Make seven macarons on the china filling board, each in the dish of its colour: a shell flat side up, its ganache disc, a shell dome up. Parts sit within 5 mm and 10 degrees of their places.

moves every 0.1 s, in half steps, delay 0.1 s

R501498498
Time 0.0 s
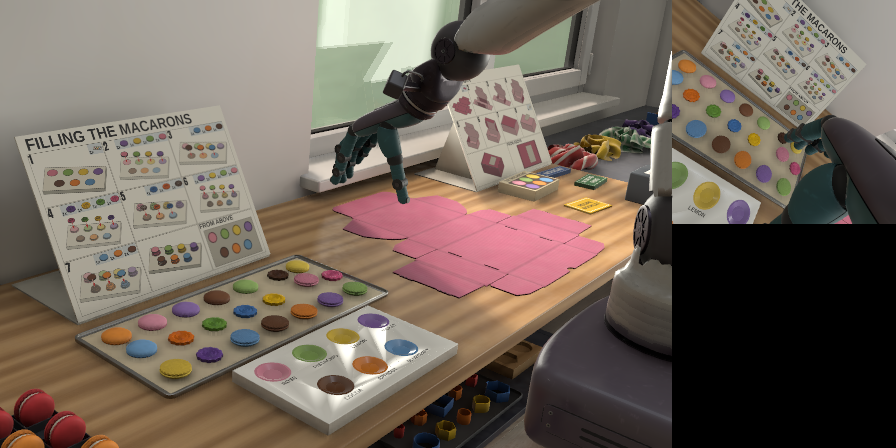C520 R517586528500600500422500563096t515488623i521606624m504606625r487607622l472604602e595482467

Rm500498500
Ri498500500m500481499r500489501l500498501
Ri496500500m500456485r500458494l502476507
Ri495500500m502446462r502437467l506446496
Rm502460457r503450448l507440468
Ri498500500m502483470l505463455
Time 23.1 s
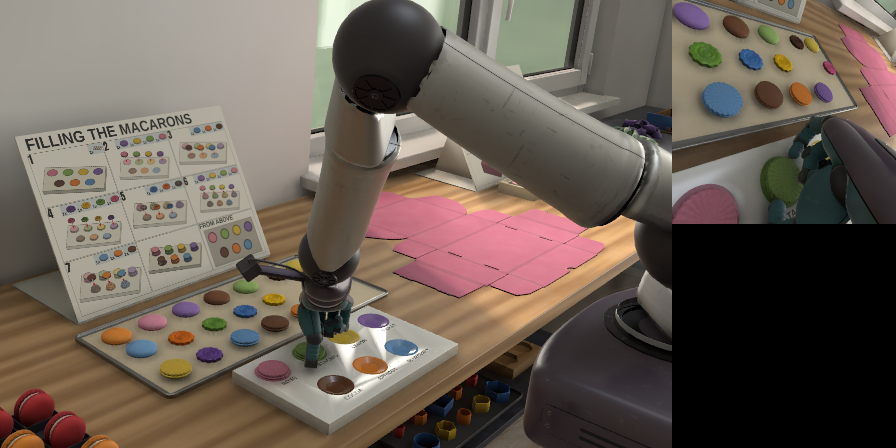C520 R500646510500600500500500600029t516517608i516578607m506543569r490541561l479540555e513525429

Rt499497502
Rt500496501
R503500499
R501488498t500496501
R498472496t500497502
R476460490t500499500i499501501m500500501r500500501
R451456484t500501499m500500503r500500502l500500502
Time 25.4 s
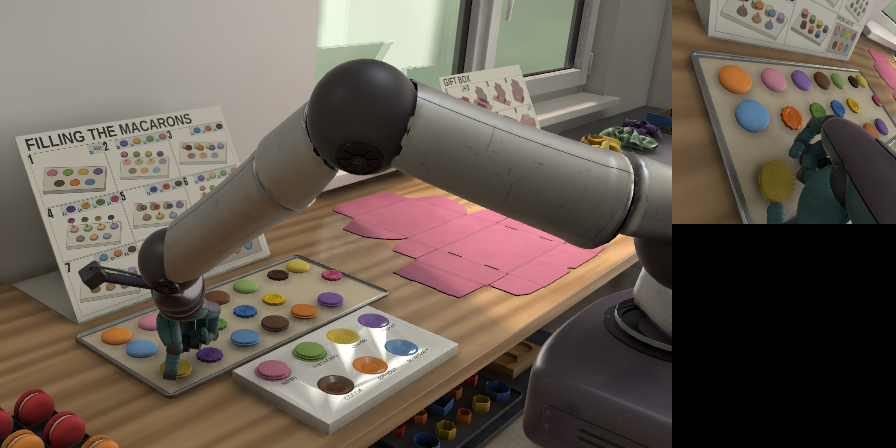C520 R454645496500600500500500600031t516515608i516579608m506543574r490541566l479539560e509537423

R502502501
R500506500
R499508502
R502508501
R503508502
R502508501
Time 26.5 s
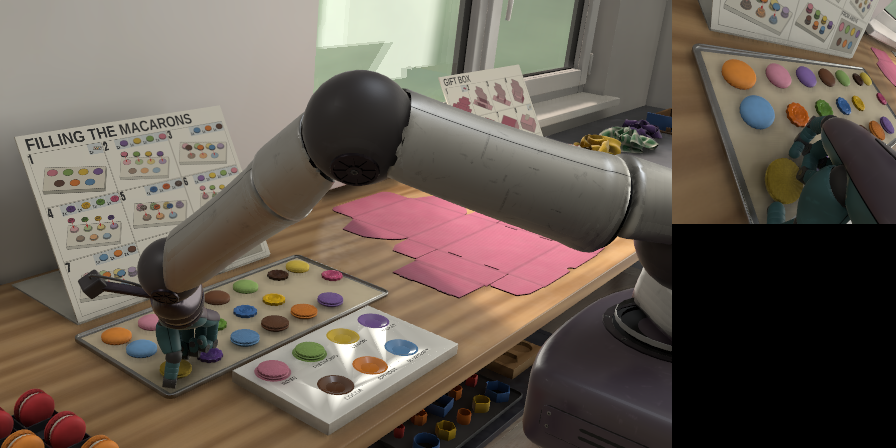C520 R454648496500600500500500600031t516515608i516579608m506543574r490541566l479539560e508540423

hold
Rt501504499i501494500
Rt500506500i500499500
Rt500502500i500498499m500500498r500500499l500500498
Rt501504499i501494499m500500501r500500501l501500500
Ri501495500m500500501
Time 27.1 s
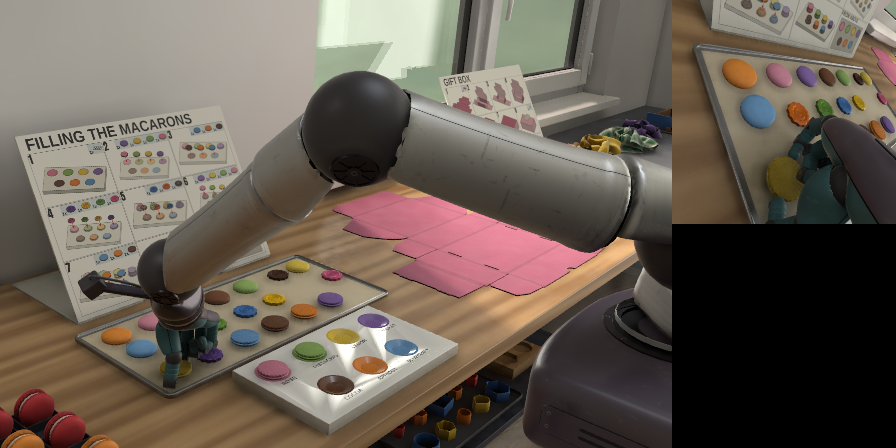C520 R454649496500600500500500600026t516519607i516576608m506543573r490541565l478539559e508540423

Rt500500499i500500499l500500501
Rt499501499i500499499m500500499r500500499l500500499
Rm500500497r500500497l500500497
Rt500502500
R503488502i500498500m500500497r500500497l500500497
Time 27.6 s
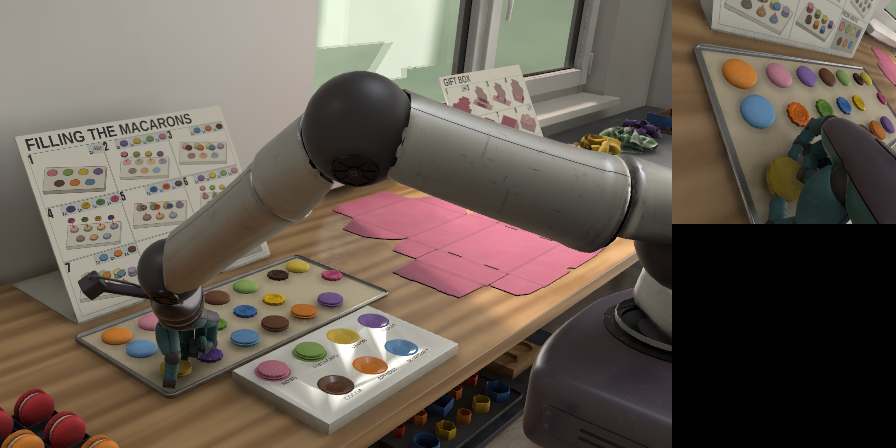C520 R454649496500600500500500600024t516520606i516574607m506543573r490541565l479539558e508540423

R505476503m500500497r500500497l500501498
R520458510r500501498
R539450517
R566454530
R590466542
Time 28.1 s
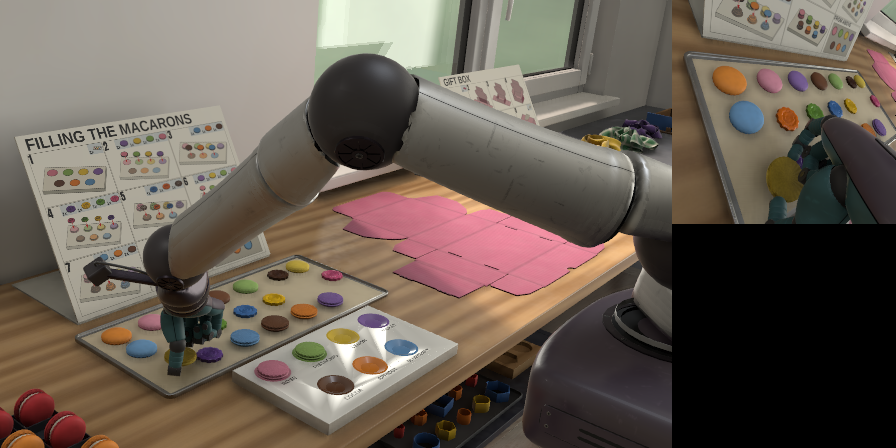C520 R456643498500600500500500600024t516519607i516574608m506543569r490541561l478540555e509535423

R605478551
R612484555
R613490554
R612496551
R612498551
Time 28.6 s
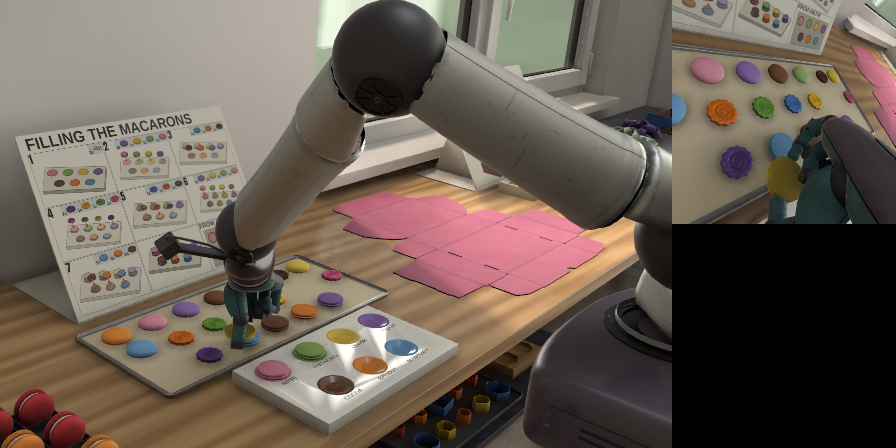C520 R479638509500600500500500600024t516519607i516574608m506543569r490541561l478540555e514523428

R612500551
R614500552
R610502550
R598508547
R580514538
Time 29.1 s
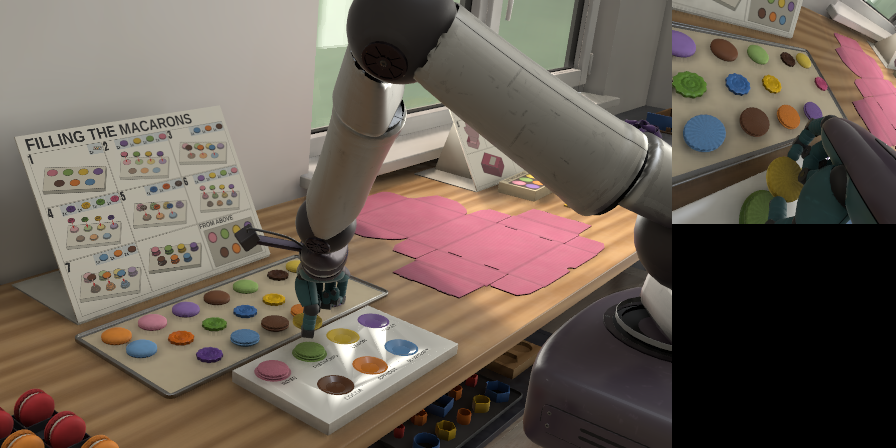C520 R501638519500600500500500600024t516519607i516574608m506543569r490541561l478540555e516519436

R554520527
R531524515
hold
R506510501
hold
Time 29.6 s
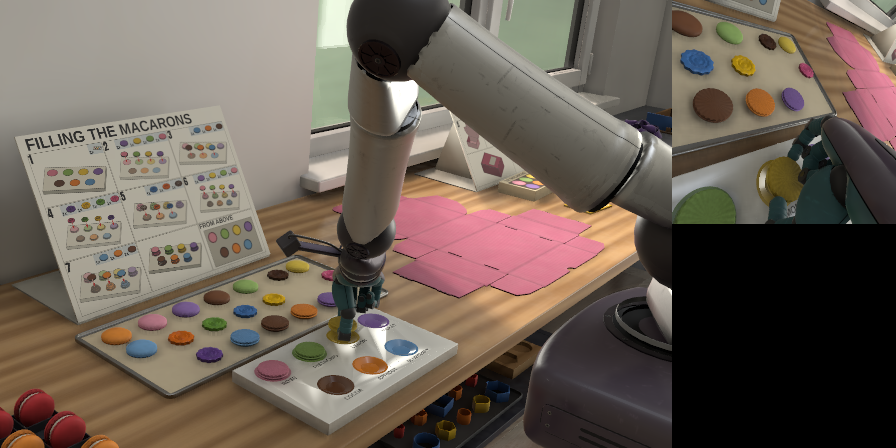C520 R512643524500600500500500600024t516519607i516574608m506543569r490541561l478540555e516521444

hold
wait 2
R502502501
R503508502
R503512502
R504512500
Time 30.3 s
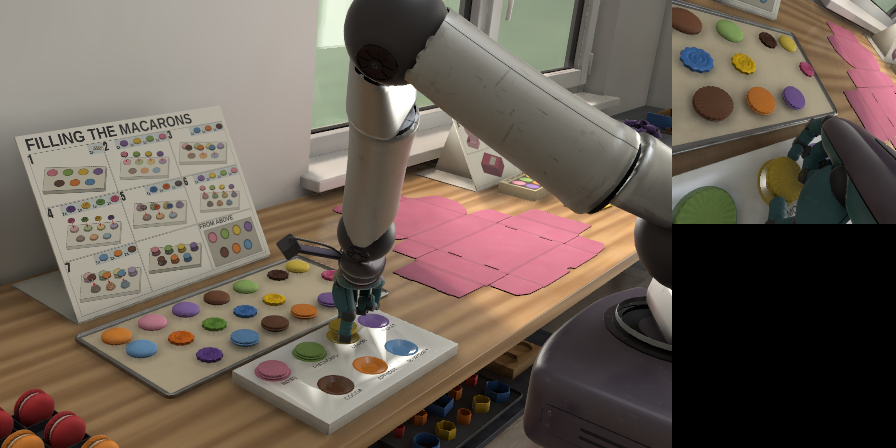C520 R512644524500600500500500600024t516519607i516574608m506543569r490541561l478540555e515522444

R504510500
R503508499
hold
hold
hold
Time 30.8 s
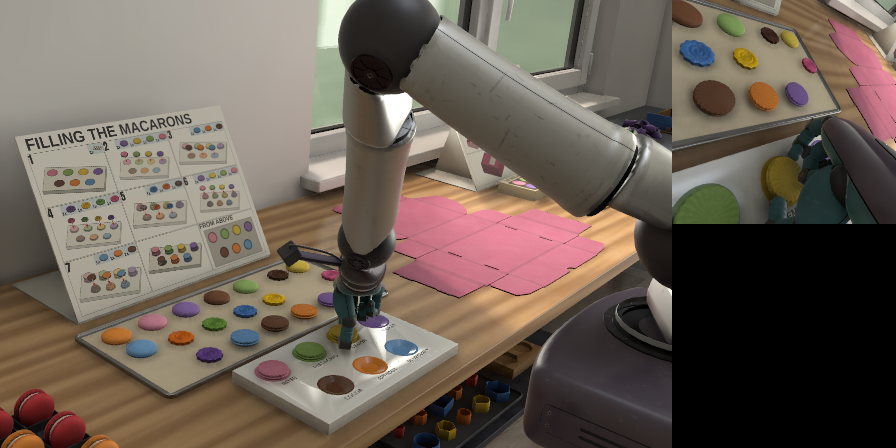C520 R512646524500600500500500600024t516519607i516574607m506543569r490541561l478540555e514524444

Rt500501500
Rt500501500i500499500
Rt498498501i500502500
Rt499496502i499504500
hold
hold
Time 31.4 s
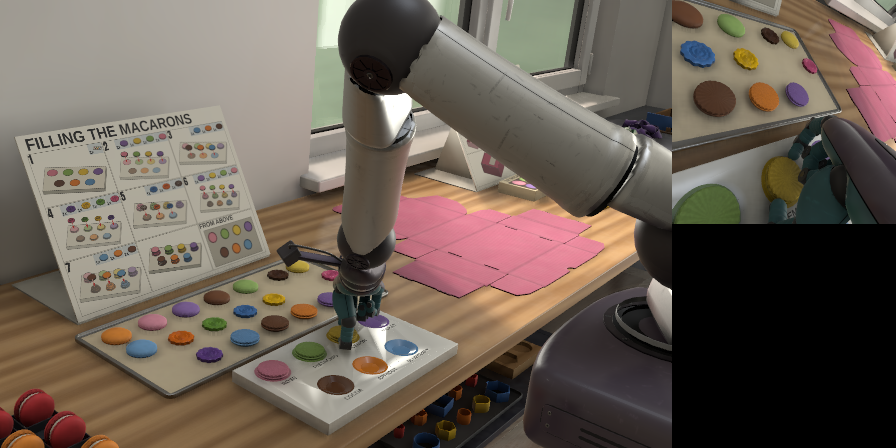C520 R512646525500600500500500600028t515518608i516577608m506543569r490541561l478540555e514524444

Rt500497501
Rt500497501
Rt501497501
Rt501497501
R503494499
R503480502t501497501
R502464515t501497501
R499454539t500501500i500501501m500500502r500500502l500500501
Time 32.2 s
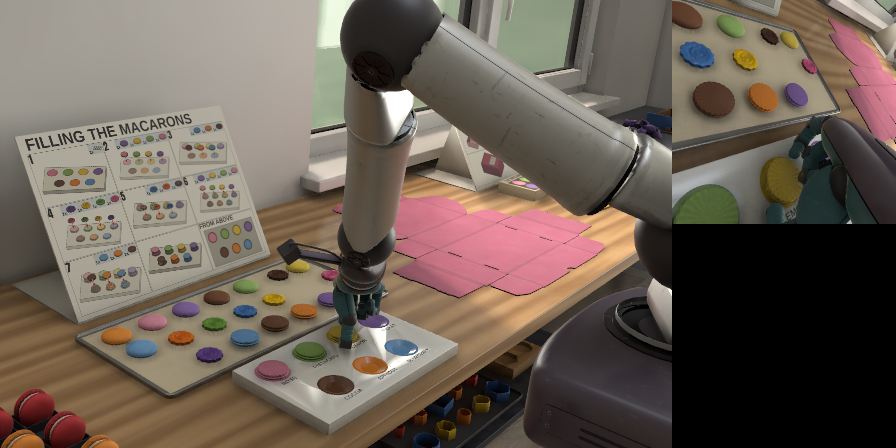C520 R512645525500600500500500600032t516514609i516578608m506543569r490541561l478540555e515522444

R494458570t500502499m500500504l500500502
R490470600m500500504r500500502
R486484621r500500502l500500502
R485496630m500500502
R486510621r500500502
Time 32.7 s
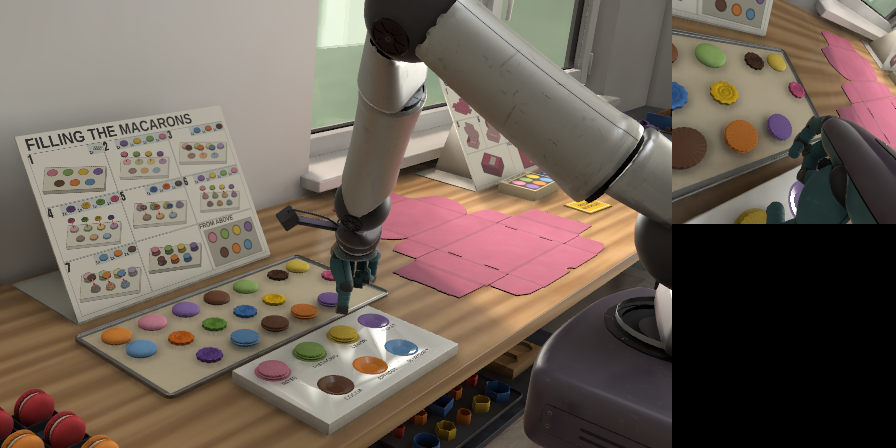C520 R510637540500600500500500600031t516515608i516579608m506543573r490541564l478540557e521517457

R488526599r500499501l501500501
R492538566r500499501
R497540536l500499501
R500530512l500499501
hold
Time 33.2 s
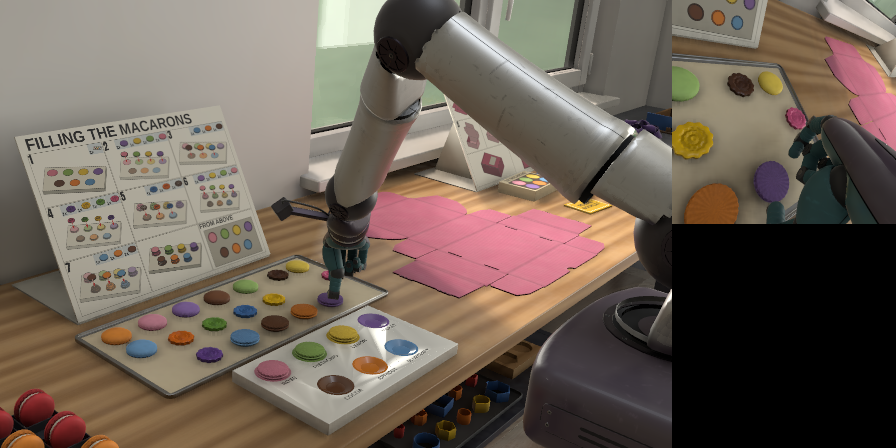C520 R507644559500600499500501600031t516515608i516579608m506543574r490540566l478539559e524527474

hold
R503500499
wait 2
R500500500
R500504500
R501508498
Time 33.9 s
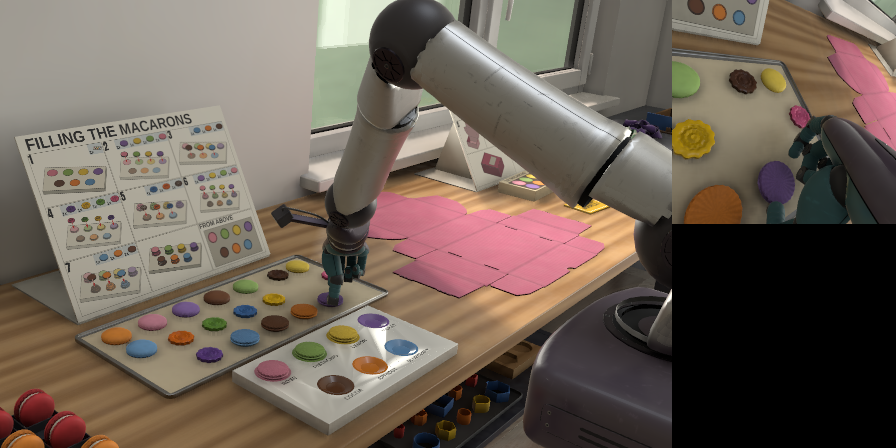C520 R507645560500600500500500600031t516515608i516579608m506543574r490540566l479539560e523527474

R501510498
R501510498
R501510498
R503508499
R503508499
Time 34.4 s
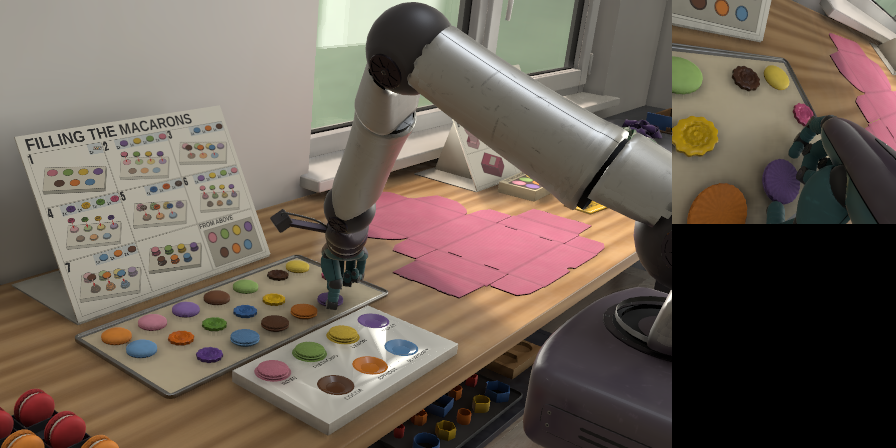C520 R507647559500600500500500600031t516515608i516579608m506543574r490540566l479539560e522529474

hold
hold
hold
hold
Rt501511498i501489499
Rt499502500i500498500m500500499l500500499
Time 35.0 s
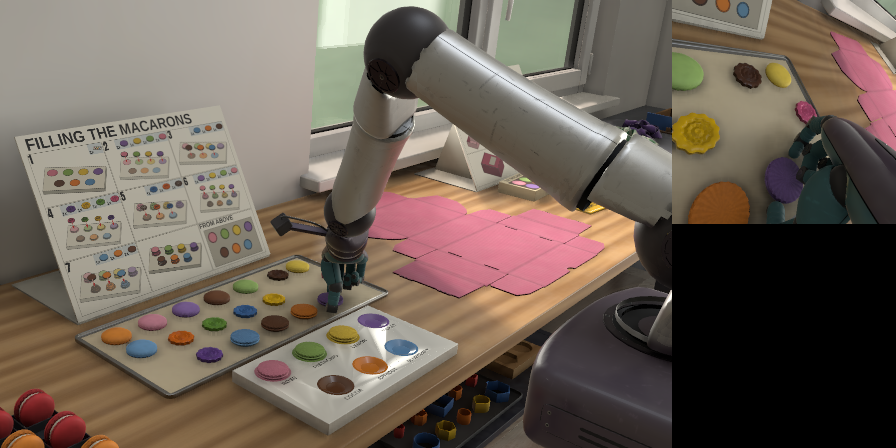C520 R507648559500600500500500600031t516515608i516579608m506543574r490540566l479539560e522530475

Rt500500499i501498499m500501500l501500500
Rt500500499i501498499
Rt500502499i500496499m500500498r500500498l500500498
Ri500497499m500500497r500500497
Rt500502499i500497499m500500497l500500497
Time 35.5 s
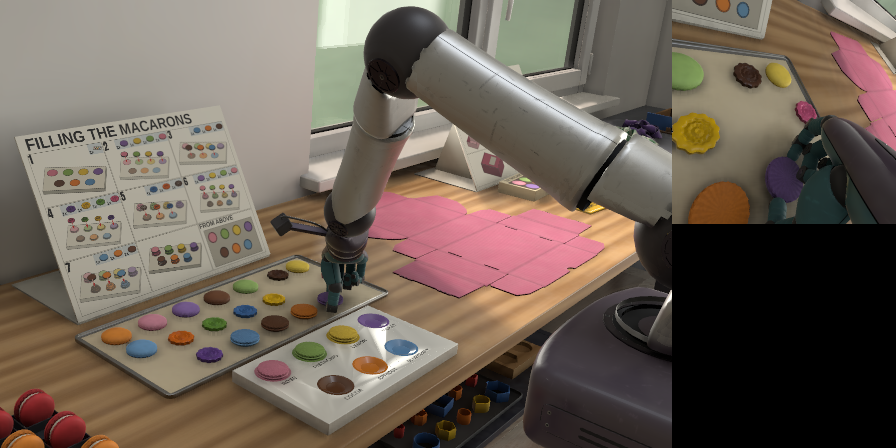C520 R507648559500600500500500600025t516519607i516573608m506544573r490540565l479539558e522530475

Rm500500497r500500497l500501498
Rm500500497r500501498
Rl500501499
R501494498
R503482499
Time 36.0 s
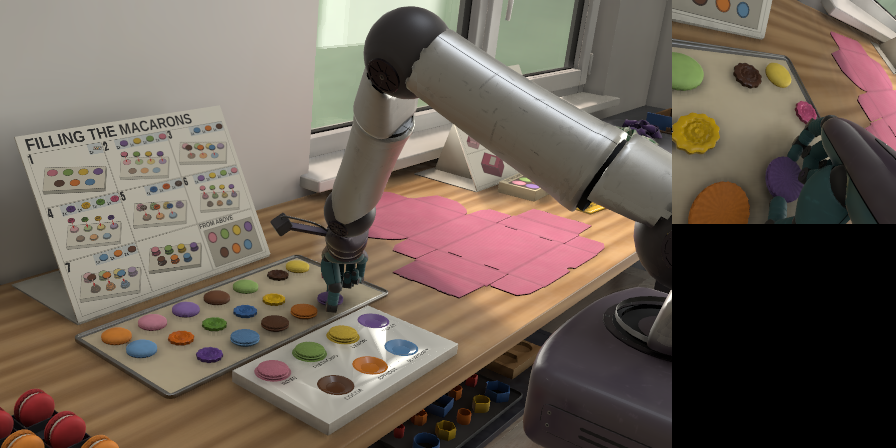C520 R507648559500600500500500600024t516520606i516573607m506544569r490541561l478540555e522530475

R511466490
R523454474
R543454449
R564468424
R576484413
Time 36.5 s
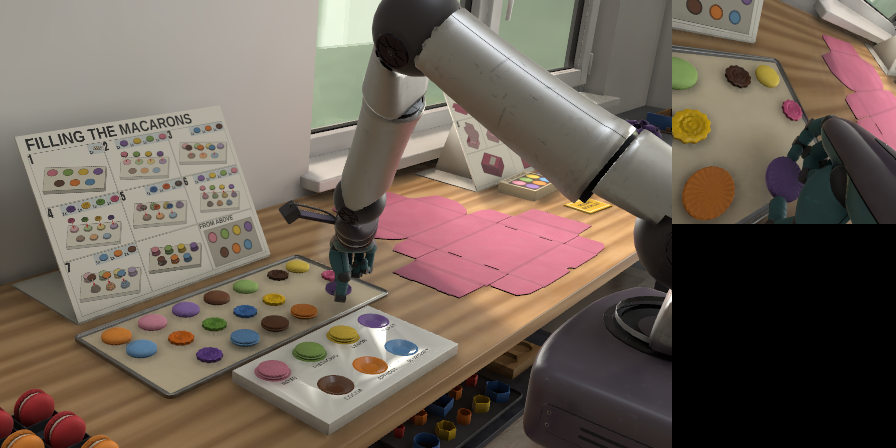C520 R513641552500600500500500600024t516520606i516573607m506544568r490541561l478540555e524521469

R572496415
R557506434
R538516458500500500500
R521518478
hold
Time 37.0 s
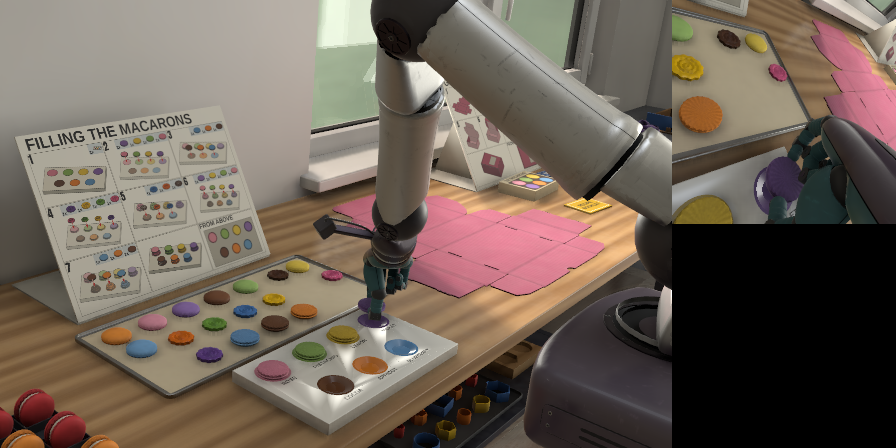C520 R524642540500600500500500600024t516520606i516573607m506544568r490541561l478540555e522518461

R504504498
hold
hold
R503502499
R501506498
R501508498
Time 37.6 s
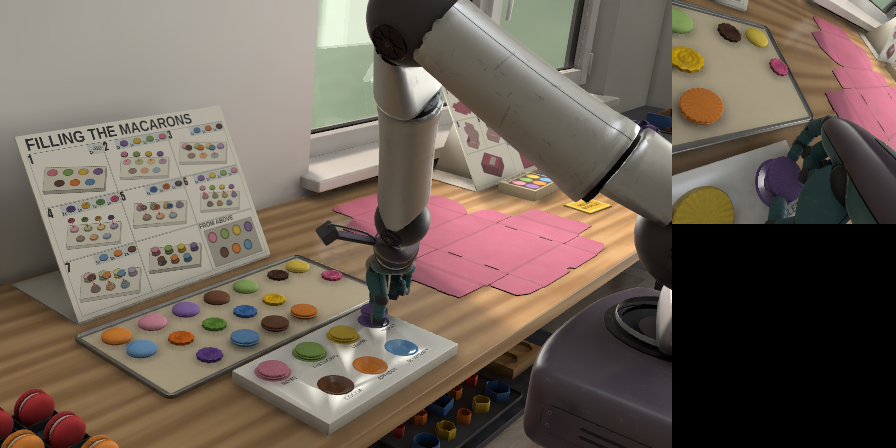C520 R524643539500600500500500600024t516520606i516573607m506544568r490541561l478540555e521519461

R501510498
R503510499
R503510499
R503508499e490514496
hold
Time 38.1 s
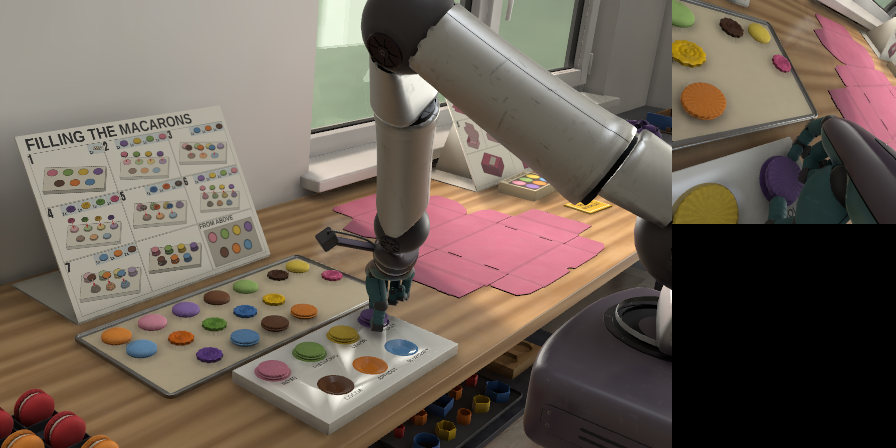C520 R525645539500600500500500600024t516520606i516573607m506544568r490541561l478540555e520521461

R501504498
hold
hold
R502500501
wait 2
Ri500499500
Rt500501500i500500501
Rt498498500i500502500
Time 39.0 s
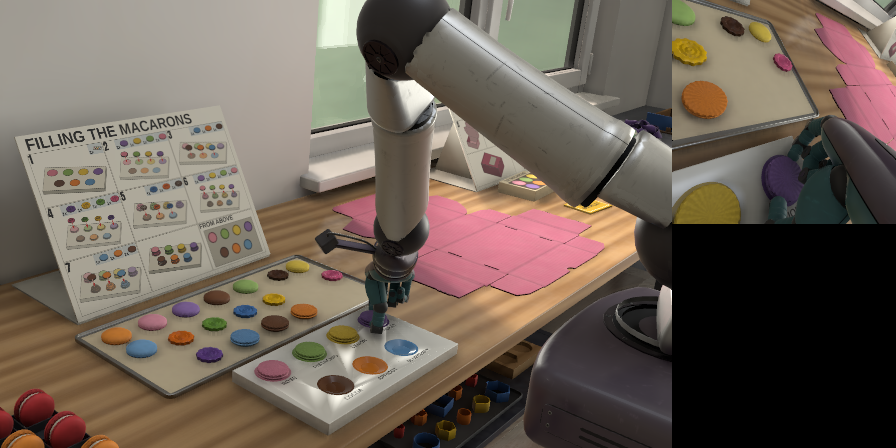C520 R524646539500600500500500600024t516520606i517573607m506544568r490541561l478540555e519523461

Rt499495502i499504500
hold
hold
Rt501497502i500501500
hold
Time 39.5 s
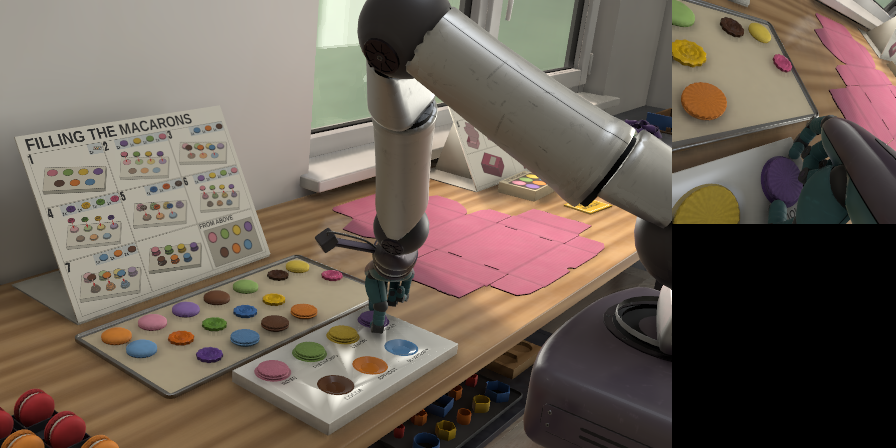C520 R524646539500600500500500600029t515517607i516577607m506544568r490541561l478540555e519522461

Rt501497502
Rt501496502
R502496497
R502484497t500496502
R492470495t500496502
R474458496t500500499i500501501m500500501r500500501l500500501
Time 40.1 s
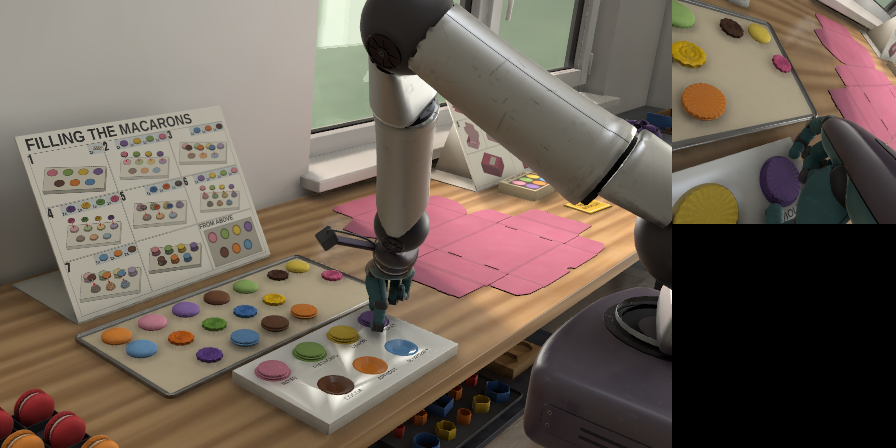C520 R524644539500600500500500600033t516513610i516578607m506544568r490541561l478540555e520520460

R448458493t500502498m500500503r500500502l500499502
R421466491m500500504l501499503
R399480489m500500504r500500502
R390490488r500500502l500500502
R388498487
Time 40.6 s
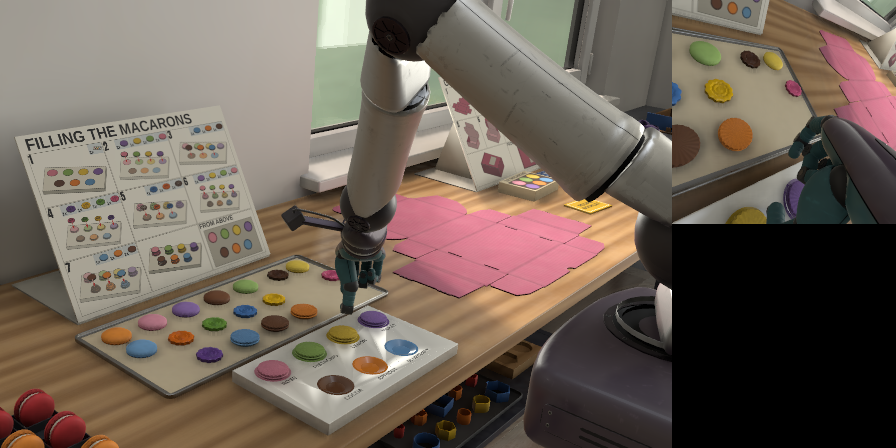C520 R510637537500600500500500600031t516515608i516579608m506544573r491541564l479539558e520517455

R389506485m500500501r500500502
R401516485r500499501
R420532488
R449538494
R473538498
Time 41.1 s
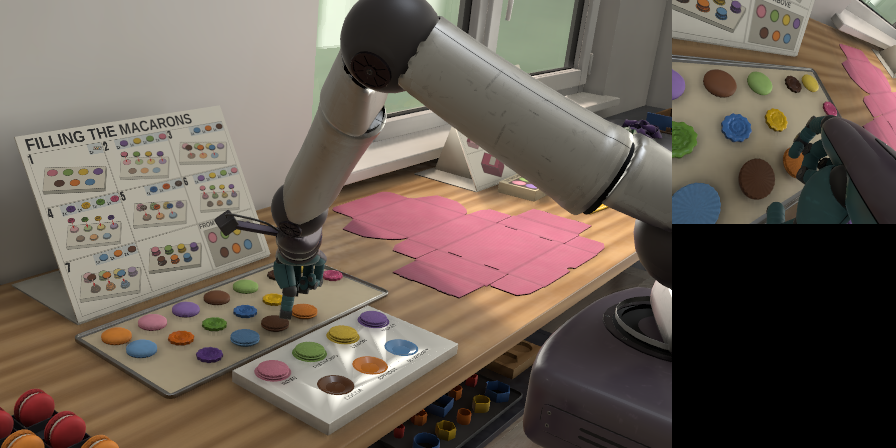C520 R487642534500600500500500600031t516515608i516579608m506544574r491540566l478540559e514526450

R490526501
R500514500
R502504501
hold
hold
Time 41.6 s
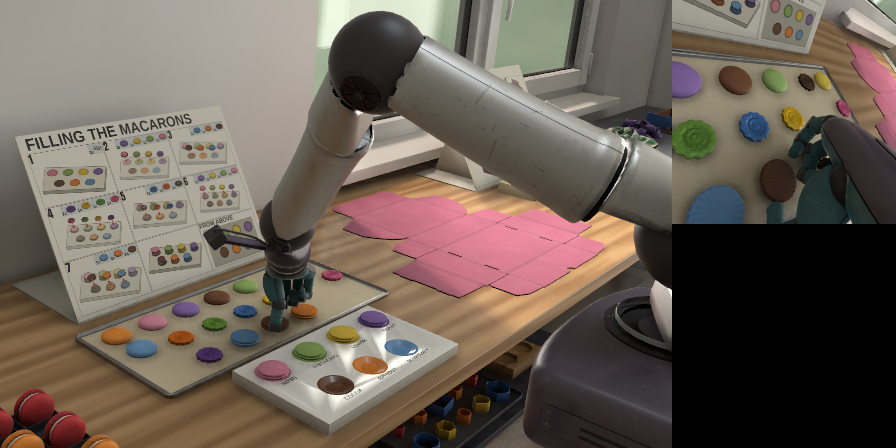C520 R486645534500600500500500600031t516515608i516579608m506544574r491540566l478540559e512530450

hold
R502500501
R502504501
R502506501
R502508501
R502508501
R502508501
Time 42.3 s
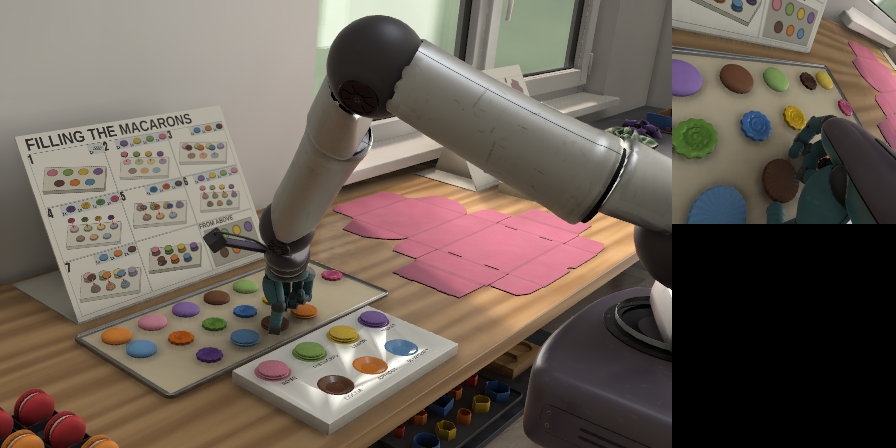C520 R486647535500600500500500600031t516515608i516579608m506544574r491540566l478540559e512531450

R502508501
R502508501
hold
hold
hold
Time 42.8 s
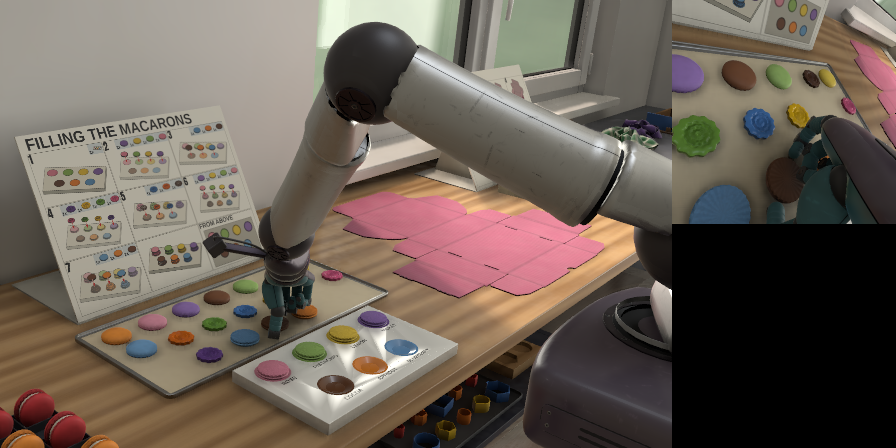C520 R486649535500600500500500600031t516515608i516579608m506544574r491540566l478540559e511532451

hold
Rt501511499i501489500
Rt500502500i500498500m500500499
Rt500501499i500498500m501500500
Rt499498499i500498498
Rt500501499i501495499m500500498r500501498l501500498
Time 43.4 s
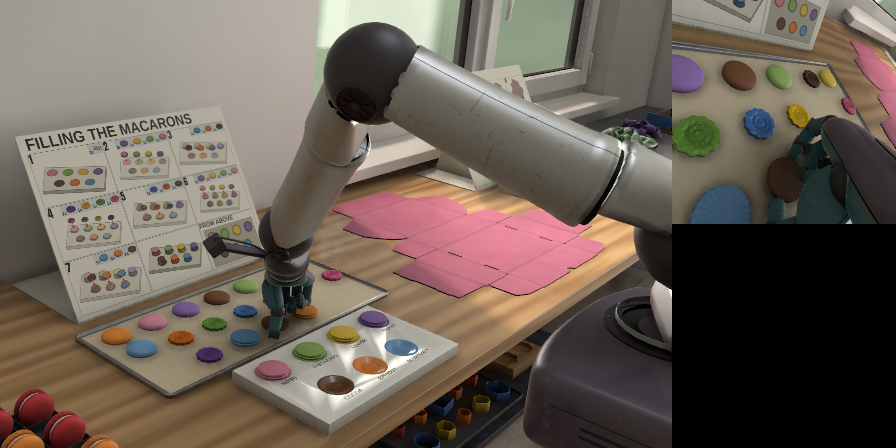C520 R486649535500600500500500600027t516518607i516575608m507544574r491540566l478540559e511533451

Rm500500497r500500497
Rt500503499m500500497l500500497
Ri500497499m500500497r499500497
Rt500502499m500500497l500500498
Rr500501498
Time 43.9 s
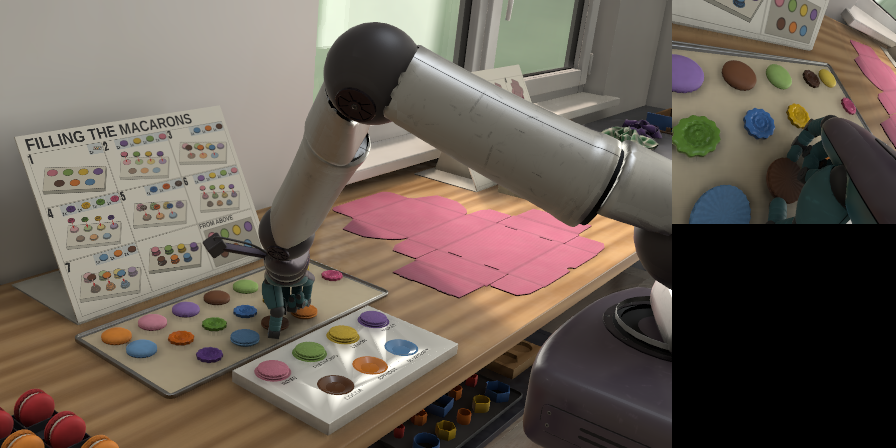C520 R486649535500600500500500600025t516519607i517573608m507544569r490540562l478540556e511533451

R503492499
R503480499
R509466489
R520454468
R534454438
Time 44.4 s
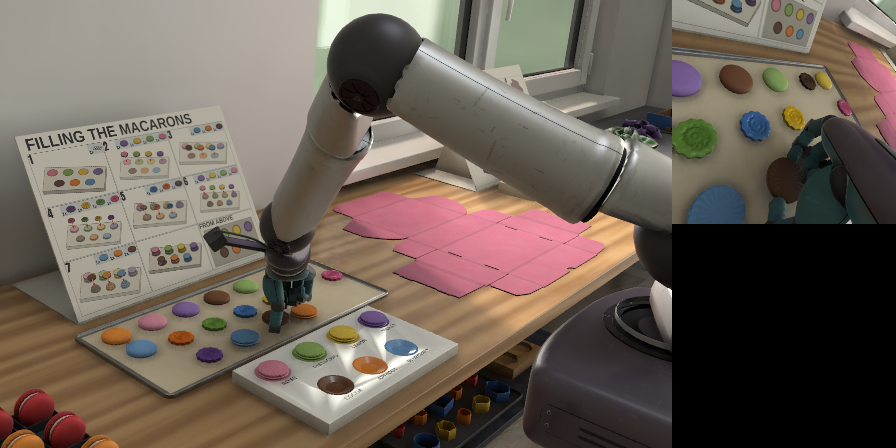C520 R486645534500600500500500600025t516519607i517573608m507544568r490541561l479540555e512530450

R548464407
R560476389
R565488380
R568494380
R568500380
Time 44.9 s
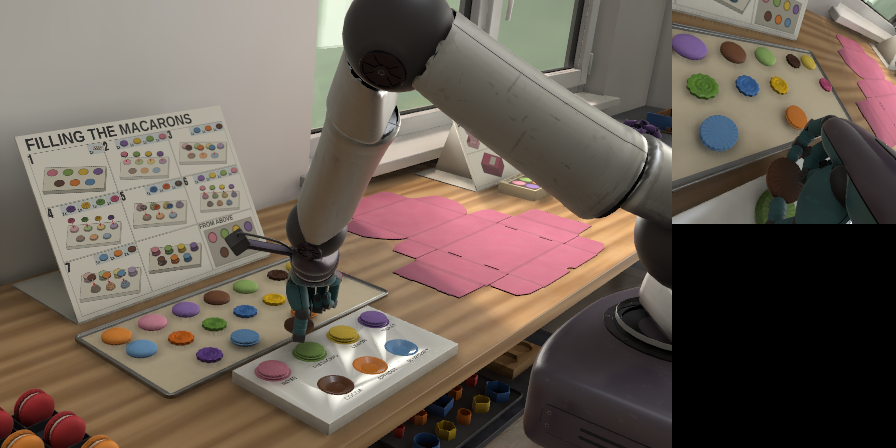C520 R498639510500600500500500600025t516519607i517573608m507544568r490541561l479540555e516520428

R565504388
R557508401
R545514424
R530520452
R516520475
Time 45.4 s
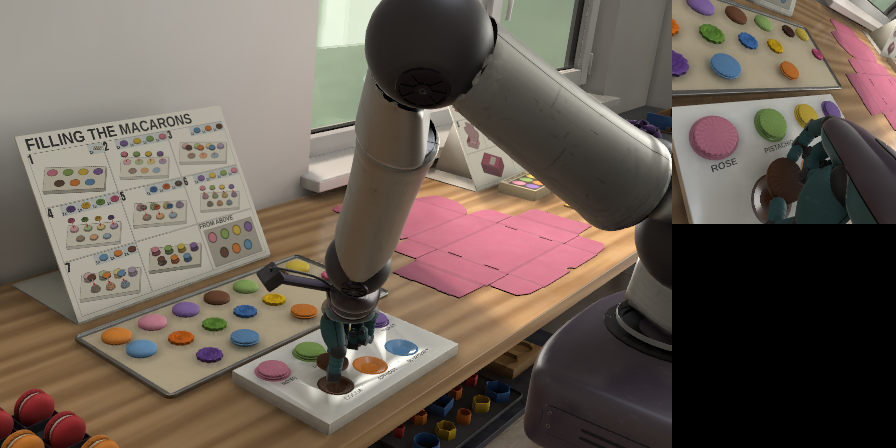C520 R509641491500600500500500600025t516519607i517573608m507544568r490541561l479540555e519520409

R506514490
hold
hold
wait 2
R502504501
R502508501
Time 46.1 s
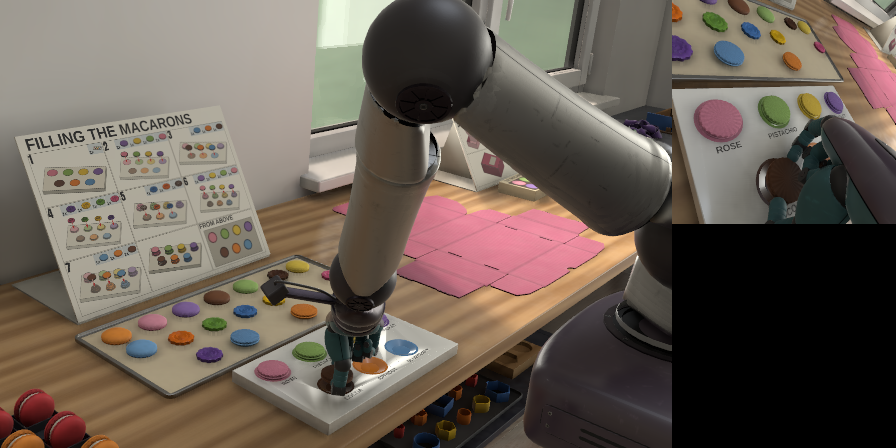C520 R509643489500600500500500600025t516519607i517573608m507544568r490541561l479540555e519522408

R502512501
R502512501
R502510501
R503506499
hold
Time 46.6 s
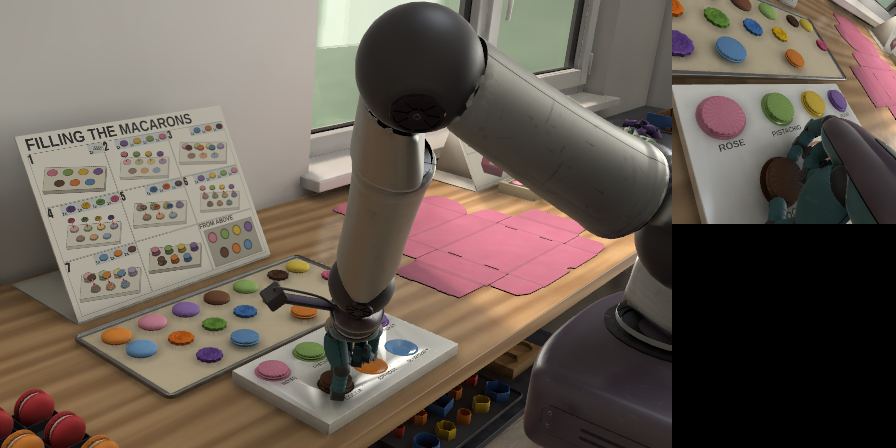C520 R509645490500600500500500600025t516519607i517573608m507544568r490541561l479540555e517524408

hold
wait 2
Rt500501500i500498500
Rt500501500i500499500
Rt499498500i500502500
R503500502t499495502i499504500
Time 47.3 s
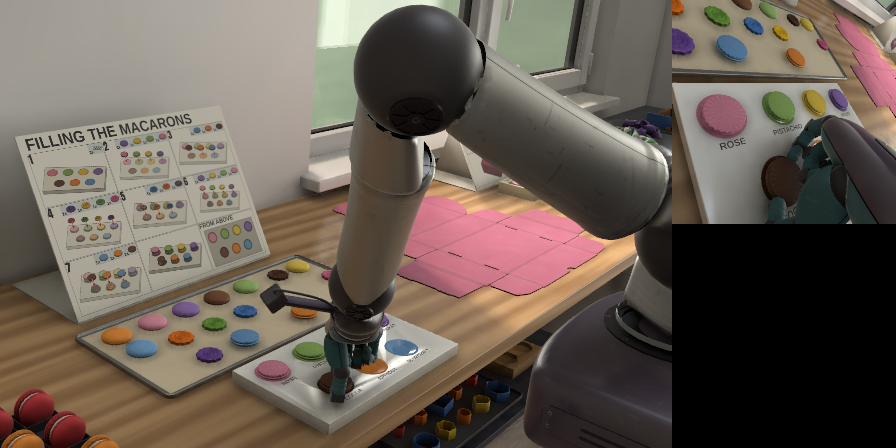C520 R509646489500600500500500600025t517519607i516573608m507544568r490541561l479540555e517524408

Ri499504500
hold
Rt499497502
Rt499496503i500501500
R503494499
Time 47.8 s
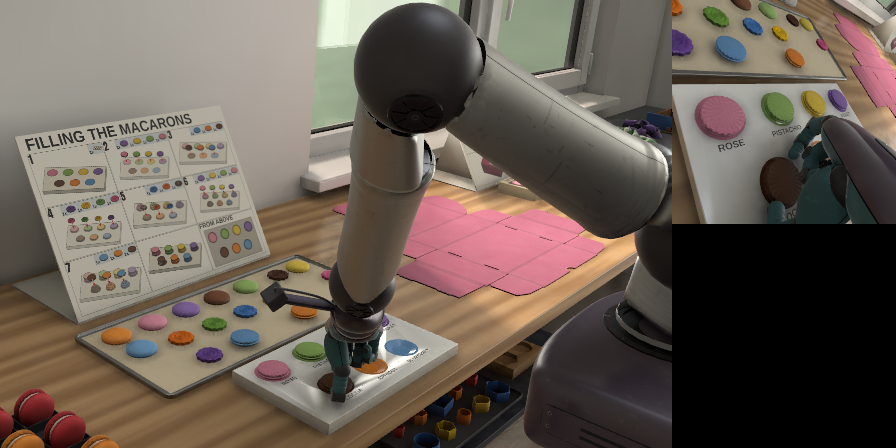C520 R509645490500600500500500600030t516516608i516577608m507544568r490541561l479540555e517524409

R503482499t499495503
R499468513
R492454535t500500499i499501501m500500501r500500501l500500501
R486454569t501503497i500501501m500500503r500500502l500500502
R481464599m500500504r500499504l500499502
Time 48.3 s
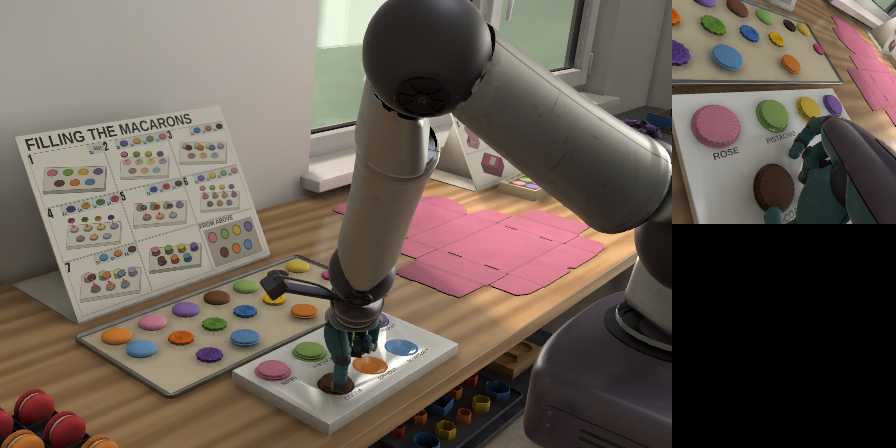C520 R509641492500600500500500600035t515512611i516578608m507544568r490541561l479540555e519520410

R477476620m500500504l501499502
R475486631l500500502
R472492631r500500502l500500502
R472496631m500500501
R475502631e504516623
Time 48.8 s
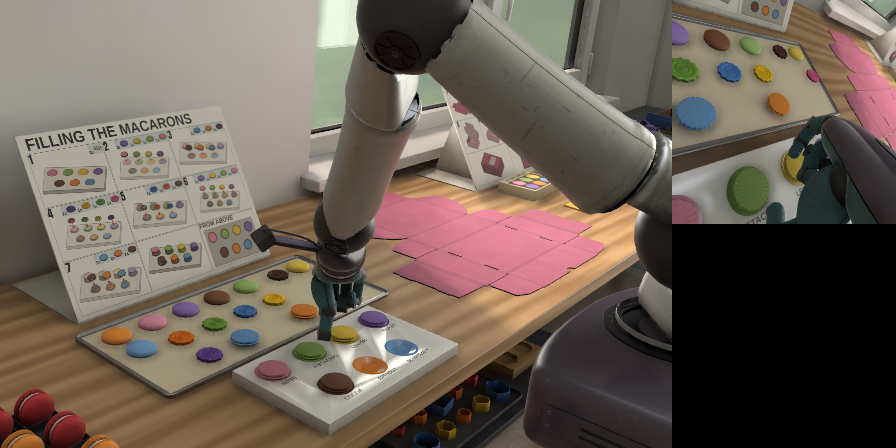C520 R503636516500600500500500600032t516515608i516579609m507544573r491540565l478539559e518516433

R475508631e507524622
R478520618
R481530599
R487538567
R494540536
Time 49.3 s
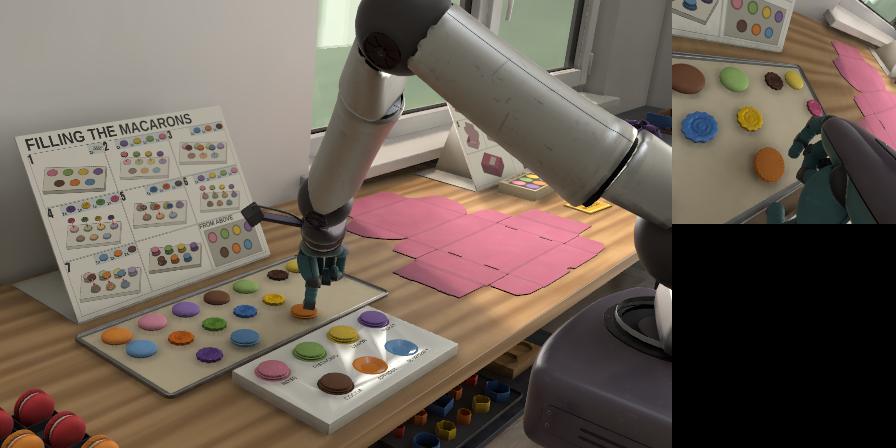C520 R498639542500600500500500600032t516515608i516579609m507544574r491540566l478539559e518522458

R499530513
R503518502
hold
R503500499500500500500
hold
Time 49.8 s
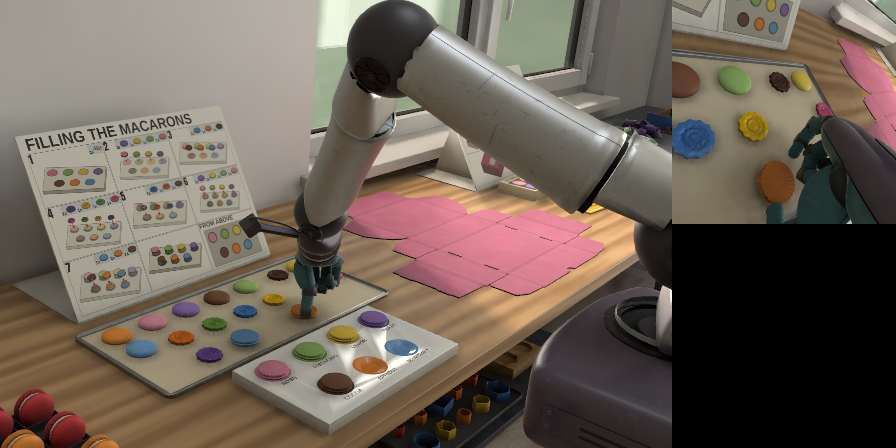C520 R497645547500600500500500600032t516515608i516579609m507544574r491540566l478539559e517528462

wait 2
R500500500
R500504500
R500508500
R500510500
R502510501
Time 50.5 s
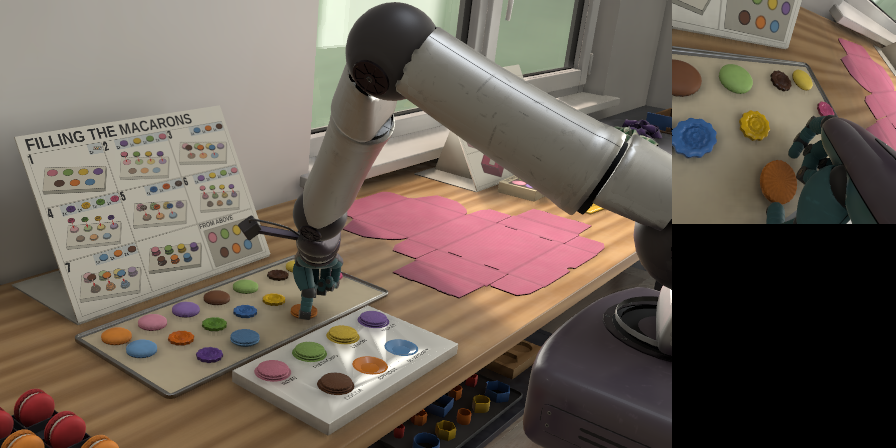C520 R497646547500600500500500600032t516515608i516579609m507544574r491540566l478539559e517528462

R502510501
R503510499
R503510499
hold
hold
